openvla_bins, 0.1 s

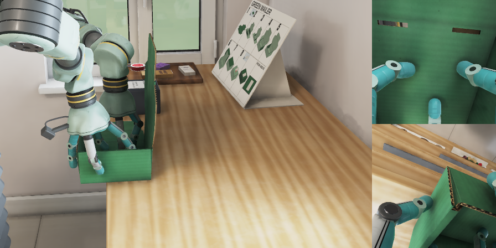R -188 92 1308, 18 91 39, -1 -39 92, 98, tips 0 -10 147, 67 42 148, -73 38 146. L -165 58 1474, 1 94 35, 74 -24 63, 59, tips 0 41 146, 32 -17 144, -32 -17 145. Base. Camera 1355, 0 -94 -34

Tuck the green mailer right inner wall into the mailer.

128 128 128 127 130 130 149 128 128 128 128 128 128 128 128 128 128 128 128 128 128 128 127 128 128 128 128 128 128 128 128 128 128 128 128
